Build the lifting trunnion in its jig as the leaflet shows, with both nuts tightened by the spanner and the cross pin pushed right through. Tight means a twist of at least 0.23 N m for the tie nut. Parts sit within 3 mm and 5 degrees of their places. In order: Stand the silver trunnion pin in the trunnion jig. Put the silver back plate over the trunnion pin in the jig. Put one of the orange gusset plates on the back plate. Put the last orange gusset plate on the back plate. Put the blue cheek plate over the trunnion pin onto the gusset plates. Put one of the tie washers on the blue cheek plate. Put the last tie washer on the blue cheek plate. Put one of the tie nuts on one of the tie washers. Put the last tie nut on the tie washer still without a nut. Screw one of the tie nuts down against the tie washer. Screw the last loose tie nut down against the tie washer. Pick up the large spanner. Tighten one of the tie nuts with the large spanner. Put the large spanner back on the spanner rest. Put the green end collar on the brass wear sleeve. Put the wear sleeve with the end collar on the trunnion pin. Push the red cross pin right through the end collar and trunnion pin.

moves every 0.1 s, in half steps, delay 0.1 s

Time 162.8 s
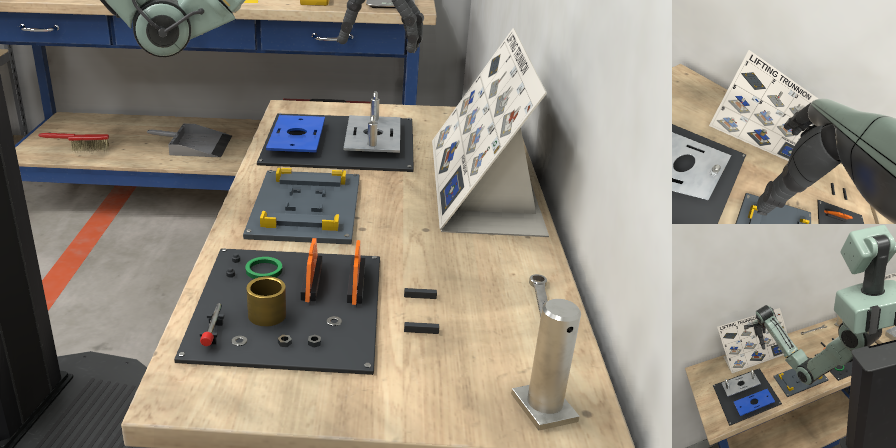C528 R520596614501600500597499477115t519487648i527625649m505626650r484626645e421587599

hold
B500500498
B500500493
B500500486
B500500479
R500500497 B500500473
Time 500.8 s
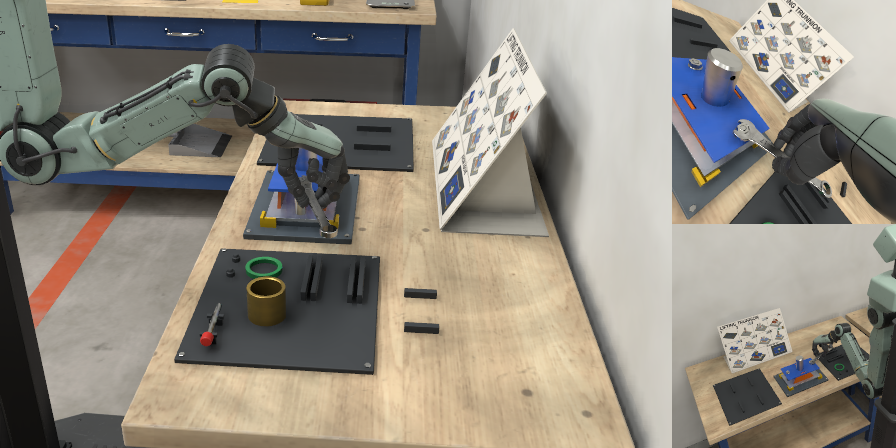C528 R491641534505600503594494533012t520541648i531572650m508571650r487552567e384619530

R507502485
R511500480
R511500480
R511500480
R510498485
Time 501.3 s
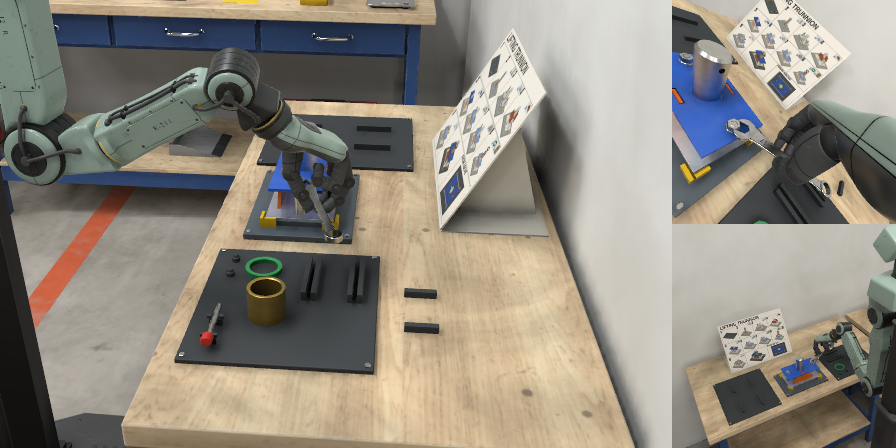C528 R494641530505600503594494533012t520541648i531572650m508571650r487552567e387619530

R505496491
hold
hold
hold
R508488494500502500500
R518478481500506500500
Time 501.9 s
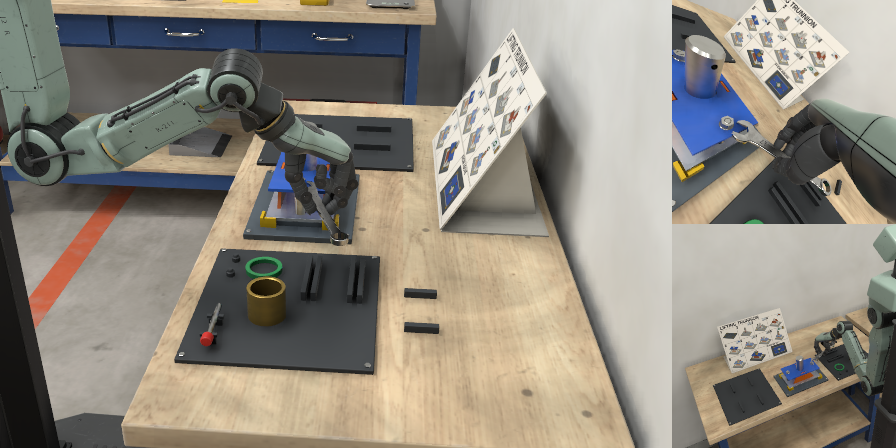C528 R495641528505600503594494533012t520541648i531572650m508571650r487552567e389619529

R536490462500512500500
R554506446498516499500
R567516433498518499500
R573518430498520499500
R572522427498520499500
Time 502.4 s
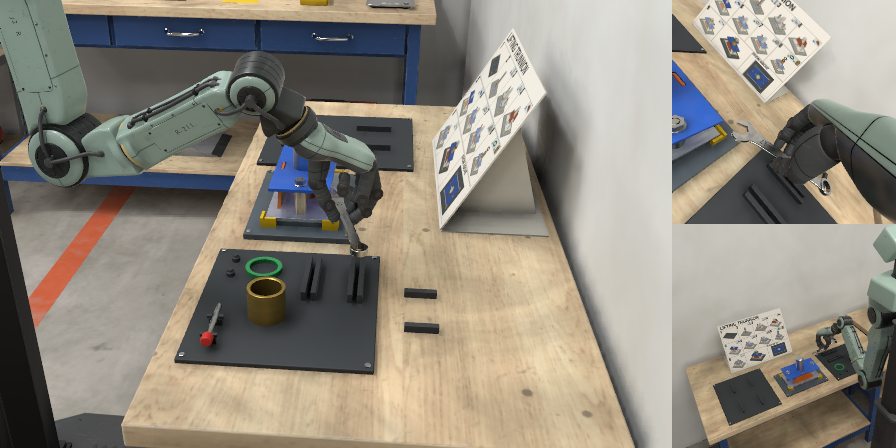C528 R508641515505600502598494520012t520541648i531572650m508571650r487552567e403618525

R569524425497520497500
R566526422498522496500
R566528422498522496500
R561534428497520497500
R551538441497516497500
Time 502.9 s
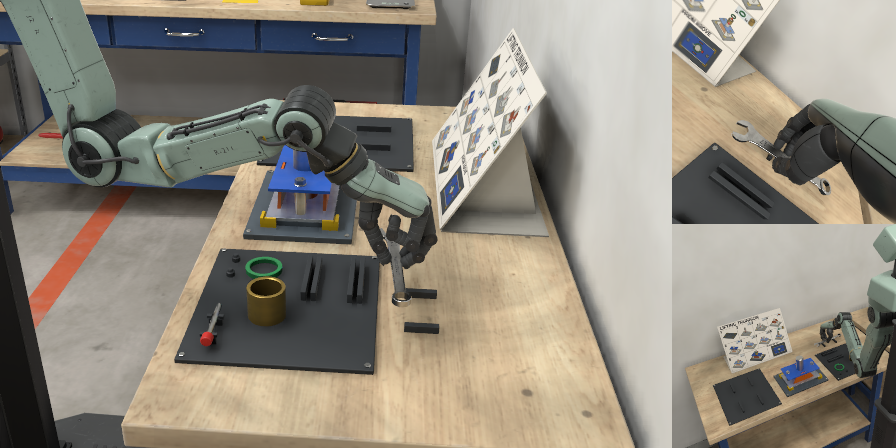C528 R527648494507600500600493501012t520541648i531571650m508571650r487552567e418613518

R530538463497510497500
R510534485
R500520497
hold
hold
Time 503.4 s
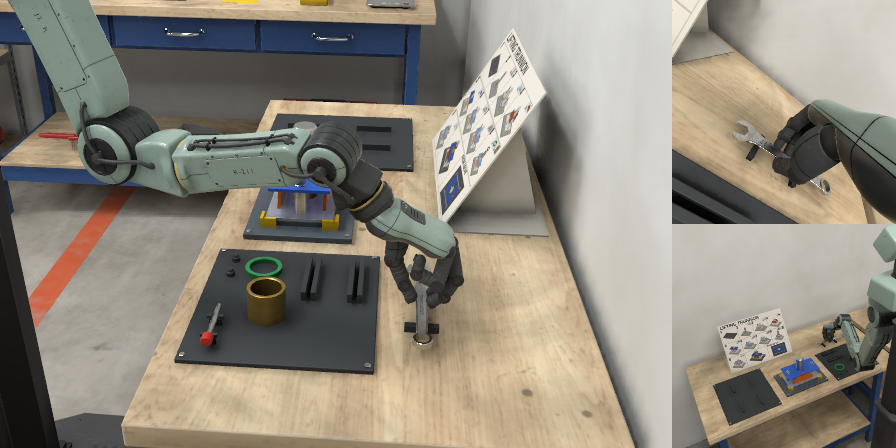C528 R533657487507600499600493495012t520541648i531571650m508571650r487552567e420612516

hold
R500500500
R502504501
R500506503
R500508503
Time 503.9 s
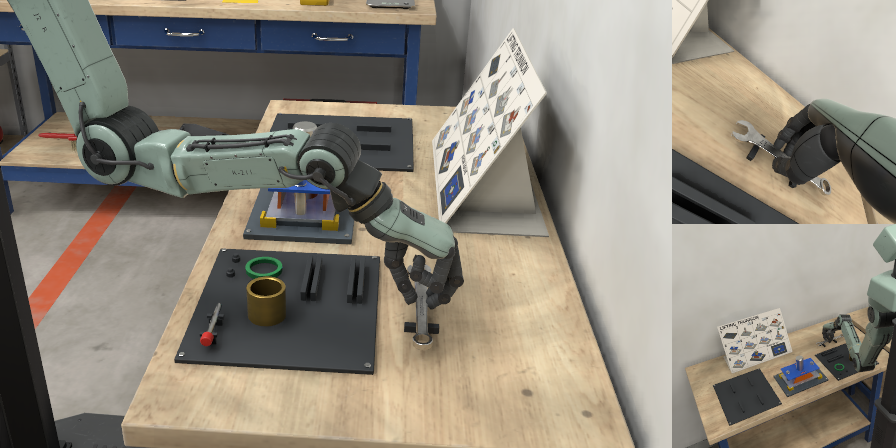C528 R533658487507600498600493495012t520541648i531571650m508571650r487552567e420612517

R500508500
R498506499
R498504499
hold
R500500500
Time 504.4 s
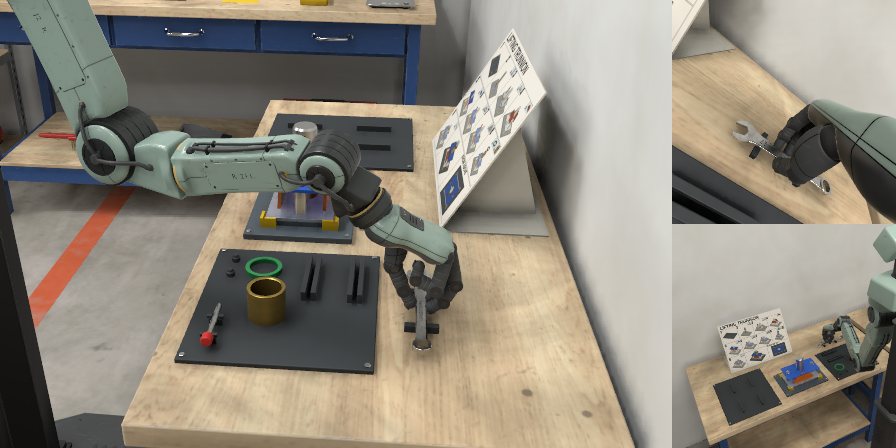C528 R533660488507600498600492495012t520541648i531571650m508571650r487552567e420612517

hold
hold
R500500500t502518495i498490497m499491496
Rt501506499i499496499m500497499
Rt500500499i500501500m500501500
Rt500500499
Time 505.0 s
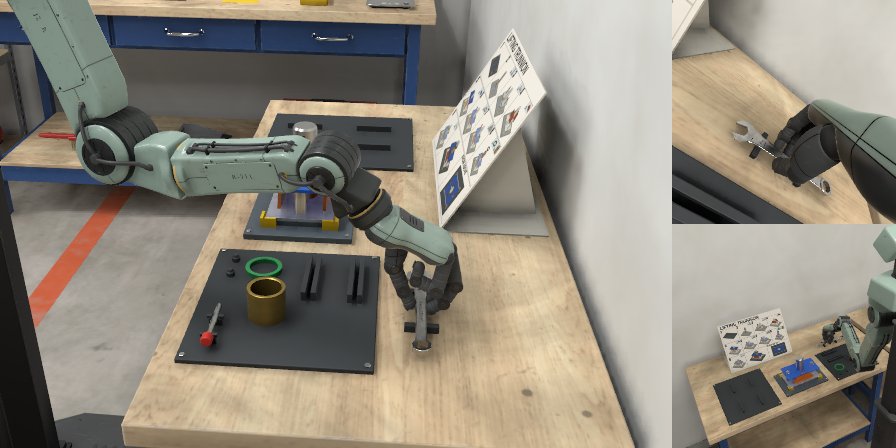C528 R533660487508600498600492495014t520539648i531572650m508572650r487552567e420612517

Ri500501500m500501500
Rt500499500i500501500m500501500
Rt500498500i500503500m500503500
Rt500494500i500507499m500507499r500498503
Ri500505500m500506500r500497507
